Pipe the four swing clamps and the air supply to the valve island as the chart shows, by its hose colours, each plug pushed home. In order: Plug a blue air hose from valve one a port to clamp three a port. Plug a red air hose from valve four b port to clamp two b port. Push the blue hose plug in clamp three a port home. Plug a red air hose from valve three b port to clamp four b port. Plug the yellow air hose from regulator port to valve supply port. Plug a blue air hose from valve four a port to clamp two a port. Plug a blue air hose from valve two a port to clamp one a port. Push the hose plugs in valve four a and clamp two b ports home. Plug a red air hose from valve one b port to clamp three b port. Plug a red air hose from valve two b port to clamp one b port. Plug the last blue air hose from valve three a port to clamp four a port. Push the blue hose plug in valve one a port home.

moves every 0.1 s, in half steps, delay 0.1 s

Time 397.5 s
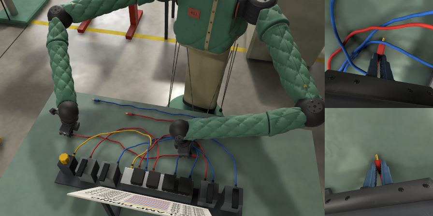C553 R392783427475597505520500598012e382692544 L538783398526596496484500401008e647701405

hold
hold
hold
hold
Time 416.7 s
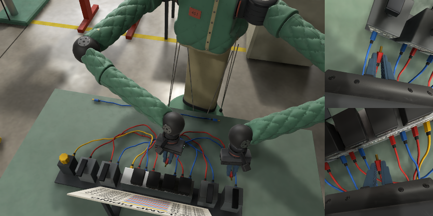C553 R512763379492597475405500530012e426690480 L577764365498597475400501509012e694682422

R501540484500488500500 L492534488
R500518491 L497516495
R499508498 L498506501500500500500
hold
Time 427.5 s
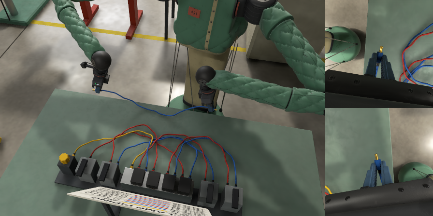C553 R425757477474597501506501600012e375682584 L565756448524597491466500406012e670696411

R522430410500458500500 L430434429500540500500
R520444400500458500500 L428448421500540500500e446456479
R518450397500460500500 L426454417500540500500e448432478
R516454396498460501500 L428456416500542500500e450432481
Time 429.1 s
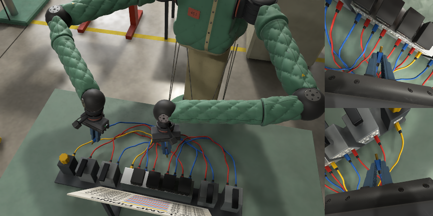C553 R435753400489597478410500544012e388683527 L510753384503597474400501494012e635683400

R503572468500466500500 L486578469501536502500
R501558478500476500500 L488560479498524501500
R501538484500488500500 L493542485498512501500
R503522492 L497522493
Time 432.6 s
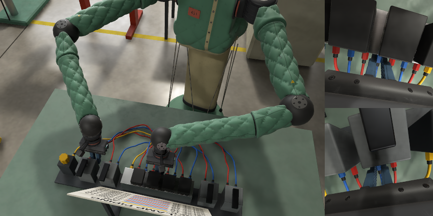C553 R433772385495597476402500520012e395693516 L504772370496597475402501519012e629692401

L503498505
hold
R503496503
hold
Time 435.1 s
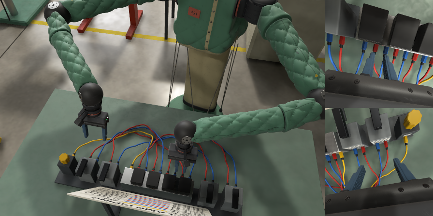C553 R436741400493595470402500521070e386678531 L528761369495597475402500520021e653685404

R507468558496500500500 L529542482
R505492540 L509544487
R502506519498500501500 L500532491
L498518496
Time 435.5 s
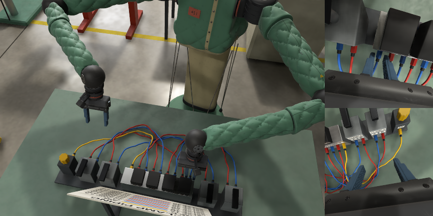C553 R438734411493594467402500521070e382676541 L536770364496597475402500519021e659689406

L502508499
hold
hold
L501496502498500501479
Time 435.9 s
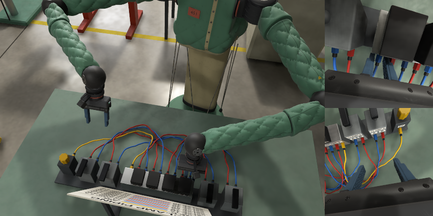C553 R438734411493594466402500521070e382676541 L535772364496597475402501519021e658690406

hold
hold
hold
hold
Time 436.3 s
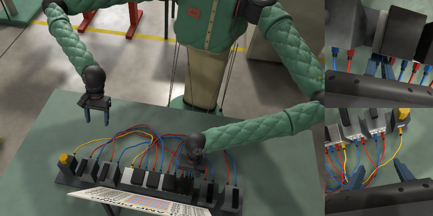C553 R438734411493594466402500521070e382676541 L535772364495597474402500520014e658690406

L501498497
L501498493
L500498491
L499498489
L499498489
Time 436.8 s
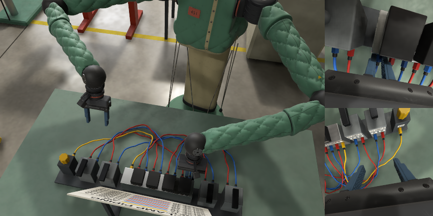C553 R438734411493594466402500521070e382676541 L535772364496597475402500520014e658690406

hold
L502498495
L503498501
hold
hold
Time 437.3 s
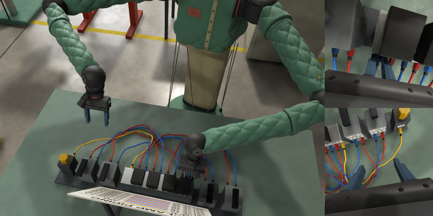C553 R438735411493594466402500521070e382676541 L535772364495597475402500520014e658690406

L503498501
R502496504
hold
hold
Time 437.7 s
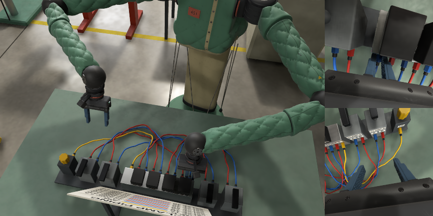C553 R438735411493594466402500521070e382676541 L535772364495597475402500520014e658690406

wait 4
R502498499
hold
hold
R502496504
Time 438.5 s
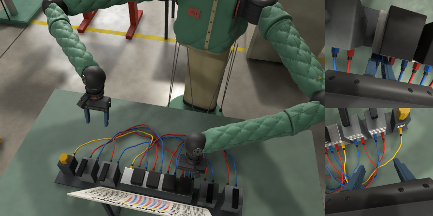C553 R438735411493594466402500521070e382676541 L535772364495597475402500520014e659690406

L503498503
hold
R503496501 L503498505
hold
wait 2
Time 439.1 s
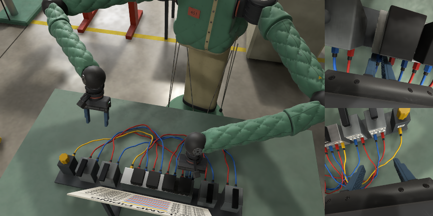C553 R438735411493594466402500521070e382676541 L535772364495596474402500520014e659690406

L502498499
L501498493
L499498489
L500498485
hold
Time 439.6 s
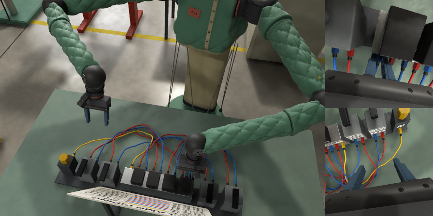C553 R438734411493594466402500521070e382676541 L535772364496597476402500520014e658690406

hold
L500498485496498502500
L500498487
L501498493
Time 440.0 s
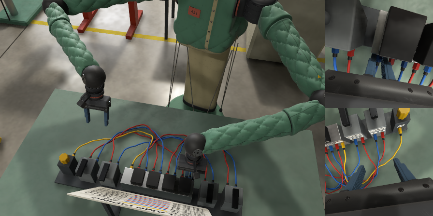C553 R438735411493594466402500521070e382676541 L535772364496597477402500520014e658690406

L502498499
L503498501
hold
hold
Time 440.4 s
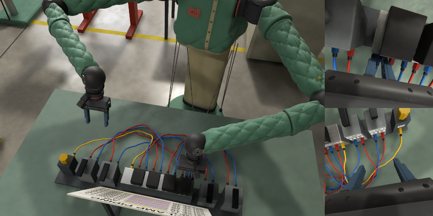C553 R438735411493594466402500521070e382676541 L535772364495597475402500519014e658690406

L502496504500500500500
hold
hold
hold
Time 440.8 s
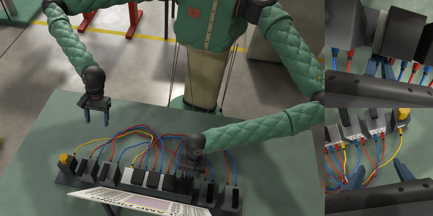C553 R438735411493594466402500521070e382676541 L535772364495597475402500519014e658690406

hold
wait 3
L502496504500500500514
L502496504500500500508
L503498501
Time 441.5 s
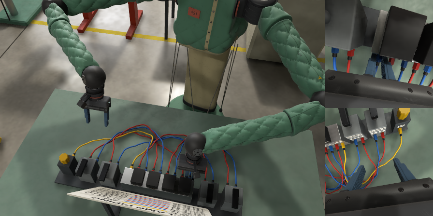C553 R438735411493594466402500521070e382676541 L535772364495597475402500520026e659690406

hold
hold
hold
hold
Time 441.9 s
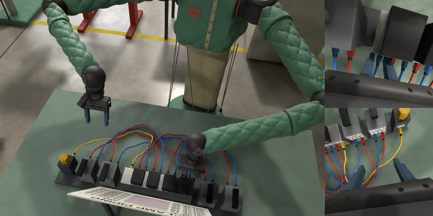C553 R438735411493594466402500521070e382676541 L535772364495597475402500519022e659690406

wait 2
L502492504
L503486505
L503468512
L505444520498500501500
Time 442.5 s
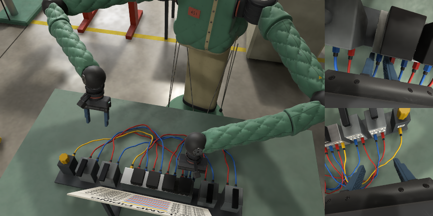C553 R438735411493594466402500521070e382676541 L535771364495597475402500519022e659689406

L508418532
L513404538496500500540
L517398543494500501540
L524402546494500501540
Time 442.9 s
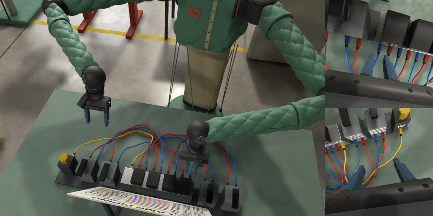C553 R438735411493594466402500521070e382676541 L537754370495596473402500520022e665681407

L533404553495500503540
L542412558496500500521
L547436558496500500500e542470516
L547462553496502500500
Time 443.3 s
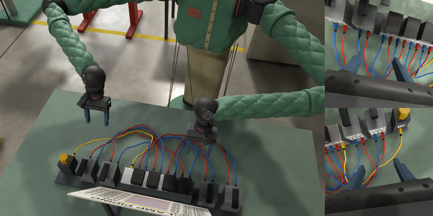C553 R438735411493594466402500521070e382676541 L543738379494595469402500520070e672676410

L537490538496502502500
L521504521
L508508507
hold
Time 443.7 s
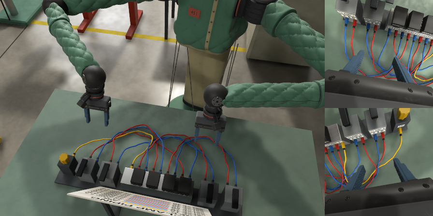C553 R438734411493594466402500521070e382676541 L550734387493594466402500521070e680673413

hold
hold
hold
hold
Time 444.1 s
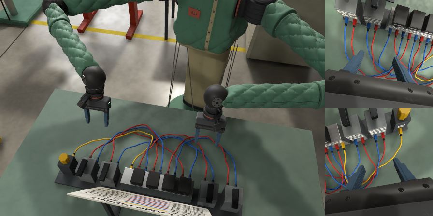C553 R438735411493594466402500521070e382676541 L550735387493594467402500521070e680674413

hold
hold
hold
hold
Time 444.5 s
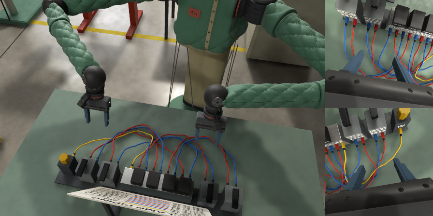C553 R438735411493594466402500521070e382676541 L551735387493594467402500521070e680674413

hold
hold
hold
hold
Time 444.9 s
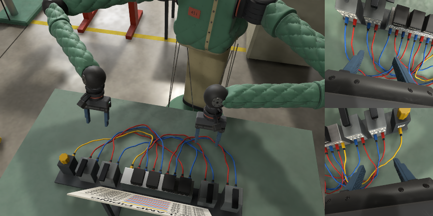C553 R438735411493594466402500521070e382676541 L550735387493594467402500521070e680674413

done
